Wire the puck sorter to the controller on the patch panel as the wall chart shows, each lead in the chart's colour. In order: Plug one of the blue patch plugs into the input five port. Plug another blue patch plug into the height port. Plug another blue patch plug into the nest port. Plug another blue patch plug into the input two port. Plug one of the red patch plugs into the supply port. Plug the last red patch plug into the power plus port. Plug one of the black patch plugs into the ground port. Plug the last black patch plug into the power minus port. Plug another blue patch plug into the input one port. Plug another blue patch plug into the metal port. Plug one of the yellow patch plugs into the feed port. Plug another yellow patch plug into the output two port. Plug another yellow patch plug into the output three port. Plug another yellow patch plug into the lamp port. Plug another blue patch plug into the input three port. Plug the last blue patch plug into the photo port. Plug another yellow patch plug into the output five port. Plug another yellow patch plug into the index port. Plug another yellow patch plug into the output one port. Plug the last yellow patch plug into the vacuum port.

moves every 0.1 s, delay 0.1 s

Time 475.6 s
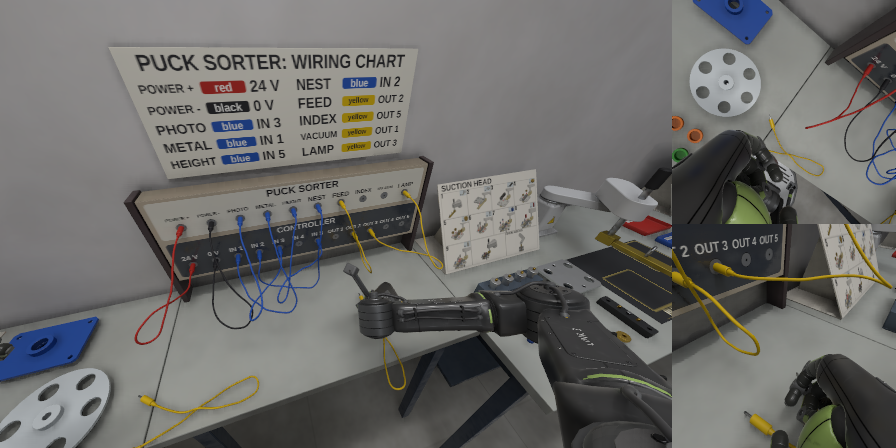C536 R522642355468585542580500560014t517527607i517568608m507544574r490540566l479539560e591591310 L404571285585549521553418478014t517473607i517432607m506456574r490460566l479461560e369555198 E483536

hold
hold
R502499500 L503499499
hold
hold
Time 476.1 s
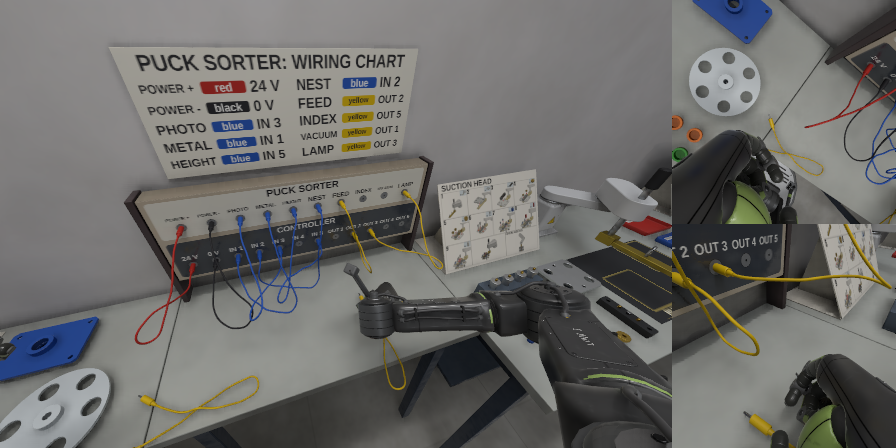C536 R522642355468585542580500560014t517527607i517568608m507544574r490540566l479539560e591590310 L405571285585549521553418478014t517474607i517433607m506456574r490460566l479461560e369555198 E483536

hold
R500504502
R499509505
R497515509
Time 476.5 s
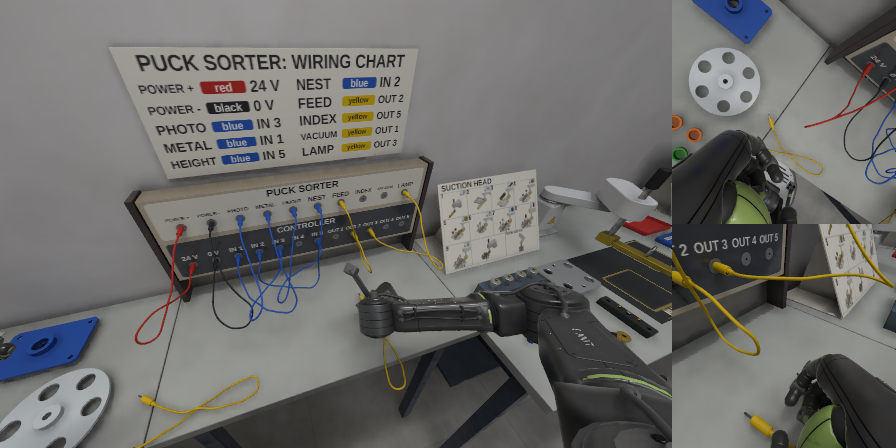C536 R522644357468585542580500560014t517527607i517568608m507544574r490540566l479539560e590591310 L405571285585549521553418478014t517474607i517433607m506456574r490460566l479461560e369555198 E483536

R496518512
R497517510
R498514505e493504502
R500511502e495502502
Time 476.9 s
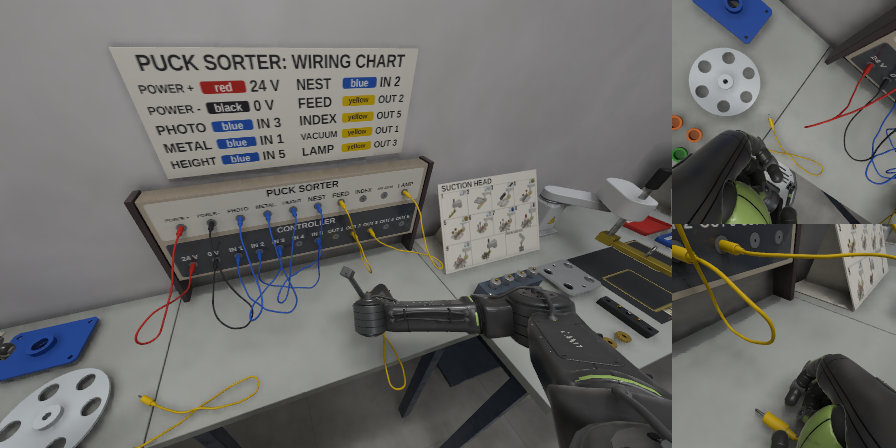C536 R520652361469585542580500560014t517527607i517568608m507544574r490540566l479539560e587594310 L405571285585549521553418478014t517474607i517433607m506456574r490460566l479461560e369555198 E483536

R500507501
hold
R501501499t500499500
Rt500505500i500495500
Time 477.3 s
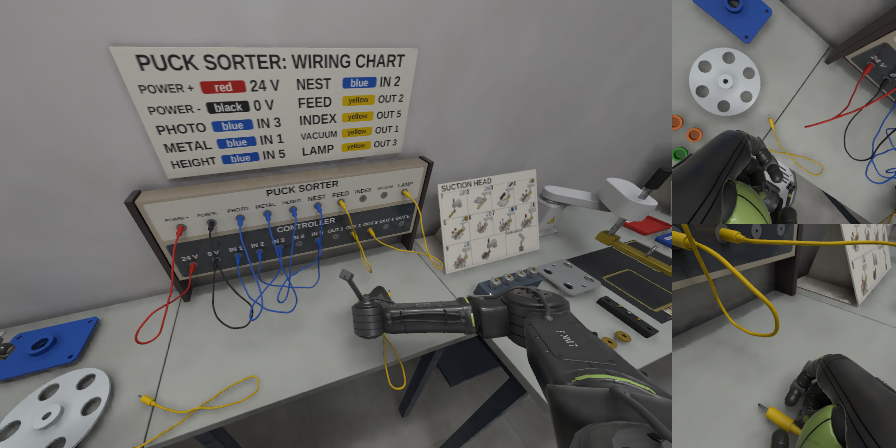C536 R520653361468585542580500560013t517527606i517567608m507544574r490540566l479539560e586594310 L405570285585549521553418478014t517474607i517433607m506456574r490460566l479461560e369555198 E483536

hold
Rt500504500
Rt500502500i501495500
Ri501495500
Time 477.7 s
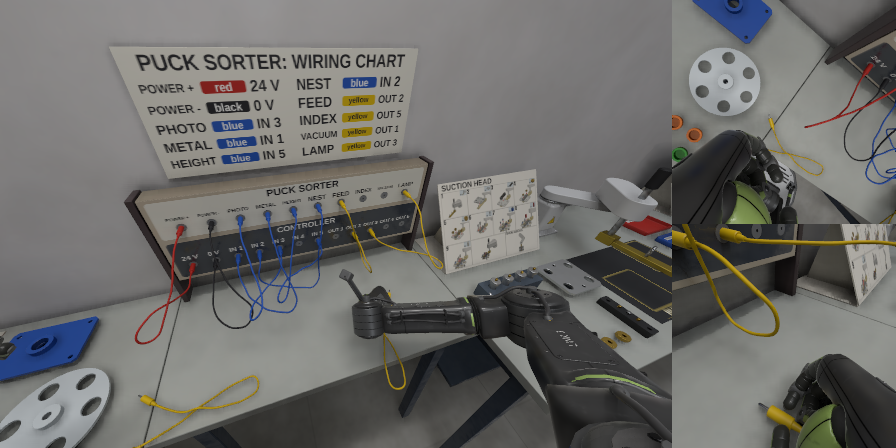C536 R520653361468585542580500560006t518532606i518561608m507544574r490540566l479539560e586594310 L405571285585549521553418478014t517474607i517433607m506456574r490460566l479461560e369555198 E483536

R502499499t500501500i501495500
R502498500t499502500i500495500
R501494500t499503500i500495500
R501490500t500503498i500497498
